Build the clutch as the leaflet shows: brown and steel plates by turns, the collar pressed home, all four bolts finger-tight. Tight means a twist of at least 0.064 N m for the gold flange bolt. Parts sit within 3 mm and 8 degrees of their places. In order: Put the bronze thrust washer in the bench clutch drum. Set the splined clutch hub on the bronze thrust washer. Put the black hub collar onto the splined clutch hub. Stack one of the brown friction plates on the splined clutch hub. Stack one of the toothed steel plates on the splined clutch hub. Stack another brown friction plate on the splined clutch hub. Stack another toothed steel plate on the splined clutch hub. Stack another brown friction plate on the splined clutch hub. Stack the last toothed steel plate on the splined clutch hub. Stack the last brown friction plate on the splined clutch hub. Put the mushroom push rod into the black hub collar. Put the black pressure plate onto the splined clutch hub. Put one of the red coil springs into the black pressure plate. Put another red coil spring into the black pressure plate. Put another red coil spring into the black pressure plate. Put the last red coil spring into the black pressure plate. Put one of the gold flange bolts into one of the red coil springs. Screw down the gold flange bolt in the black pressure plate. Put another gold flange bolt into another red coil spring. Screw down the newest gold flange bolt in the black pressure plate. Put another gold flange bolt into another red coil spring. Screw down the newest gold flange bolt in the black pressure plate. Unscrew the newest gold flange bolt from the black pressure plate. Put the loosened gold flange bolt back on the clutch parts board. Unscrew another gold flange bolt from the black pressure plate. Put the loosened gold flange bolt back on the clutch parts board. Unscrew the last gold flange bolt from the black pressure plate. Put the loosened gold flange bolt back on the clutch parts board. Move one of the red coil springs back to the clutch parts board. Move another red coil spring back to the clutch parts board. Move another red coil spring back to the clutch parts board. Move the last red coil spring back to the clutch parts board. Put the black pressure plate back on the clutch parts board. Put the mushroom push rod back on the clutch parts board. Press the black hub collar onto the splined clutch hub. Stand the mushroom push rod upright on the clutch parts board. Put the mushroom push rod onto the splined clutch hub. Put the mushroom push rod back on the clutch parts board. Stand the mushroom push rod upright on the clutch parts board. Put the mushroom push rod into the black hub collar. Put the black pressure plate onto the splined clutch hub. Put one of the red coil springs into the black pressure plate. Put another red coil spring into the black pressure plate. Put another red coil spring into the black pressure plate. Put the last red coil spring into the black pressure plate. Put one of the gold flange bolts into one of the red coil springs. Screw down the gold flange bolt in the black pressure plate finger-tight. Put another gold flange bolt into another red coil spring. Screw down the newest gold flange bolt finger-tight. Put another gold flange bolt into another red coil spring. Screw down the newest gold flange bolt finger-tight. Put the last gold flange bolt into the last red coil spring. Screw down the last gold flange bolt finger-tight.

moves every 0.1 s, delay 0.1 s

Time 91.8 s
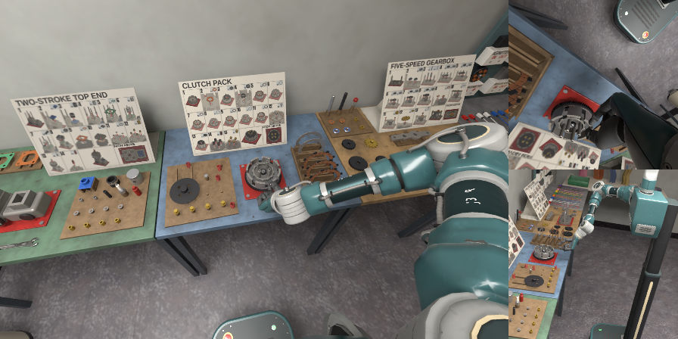C553 R517653347483529594485594468002t515535624i516559626m507544572r490541564l478540558e592569305 E489553

R502475500501523517500l501500501
R505479501501523517500m499500501r500499501
R508484502500523517500r500499501e508503492
R509488503500523517500m500499501e507503493
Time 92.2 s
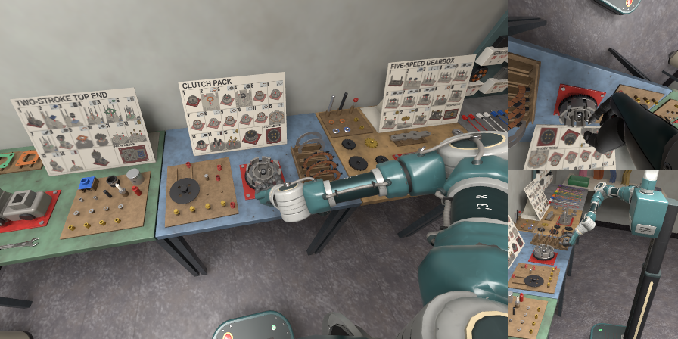C553 R520643348509527596454586480008t515530624i515563626m506544574r490541566l479540559e596571302 E489553

R511491504501523517500e507505492
R512493505501524517500
R513495505500524517500
R514496505500523517500
